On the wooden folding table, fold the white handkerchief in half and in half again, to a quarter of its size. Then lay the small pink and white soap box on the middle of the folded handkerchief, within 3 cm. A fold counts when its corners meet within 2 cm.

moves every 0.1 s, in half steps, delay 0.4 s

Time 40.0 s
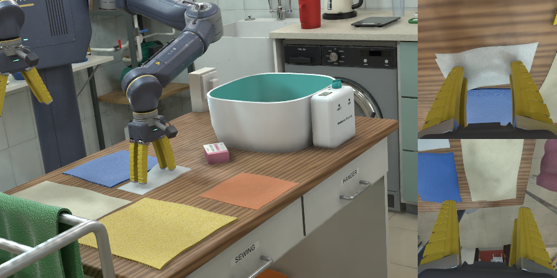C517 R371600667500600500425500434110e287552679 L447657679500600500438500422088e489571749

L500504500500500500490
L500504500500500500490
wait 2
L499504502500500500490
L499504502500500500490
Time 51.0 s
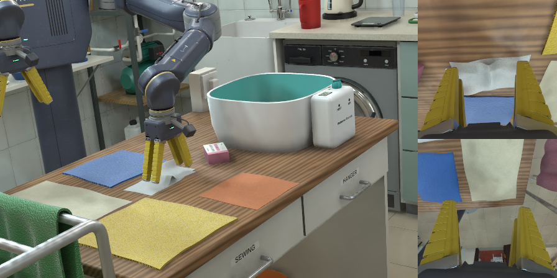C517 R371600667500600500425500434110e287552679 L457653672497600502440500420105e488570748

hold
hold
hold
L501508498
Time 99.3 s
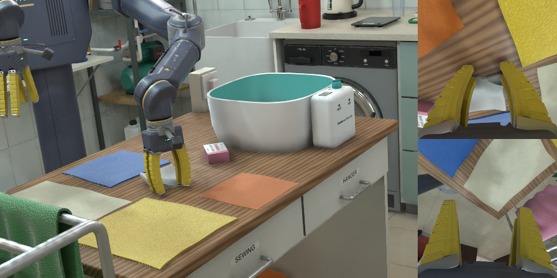C517 R371600667500600500491500400110e288561680 L459654656504600494414500448052e477573740

L514494531492560504500
L513496533493560506505
L513496533493560506500
L513494533492560504504
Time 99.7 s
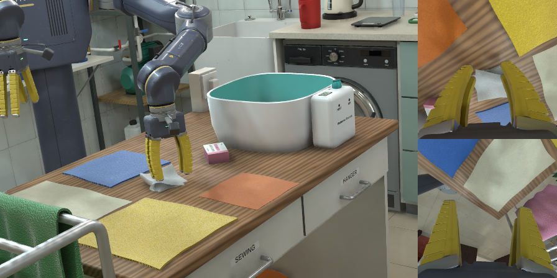C517 R371600667500600500491500400110e288561680 L461648659501600490405498469065e486570747

L513494535492558504500
L511494534492558505505
L511496532492560505500
L510500531492560505505
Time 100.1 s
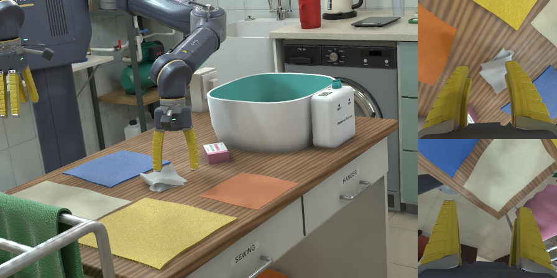C517 R371600667500600500491500400110e288561680 L464647666492599486401494513075e495573756

L505504526484552509500
L499510519475542514506
L495514513471536519500
L493516508471532519500
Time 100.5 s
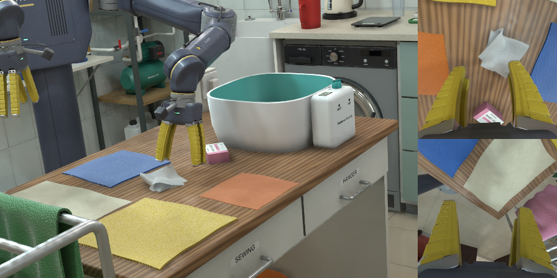C517 R371600667500600500491500400110e288561680 L467646673483597485416494554085e501576765

L494510504480520514500
L499504502492508505500
hold
hold
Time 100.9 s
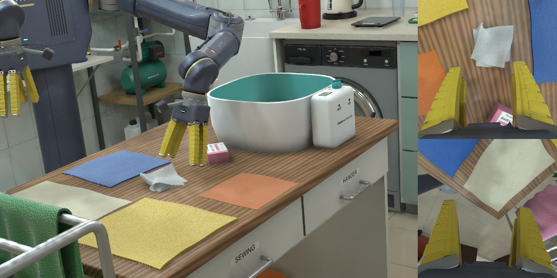C517 R371600667500600500491500400110e288561680 L466648677467591476438498578094e505584775

L502500494506510489483
L503500486511520476467
L503498482511524470500
L506498483511524470460
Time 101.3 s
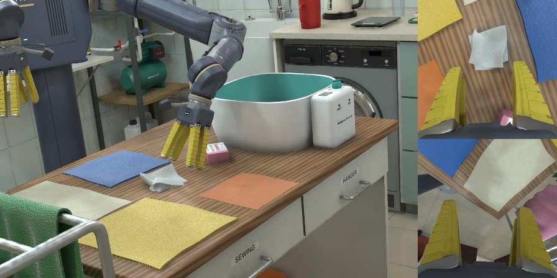C517 R371600667500600500491500400110e288561680 L466649677462588473443500582094e505586777

L508498484511522470460
L504498482512522473460
L504498484512524473461
L506498483511524470460
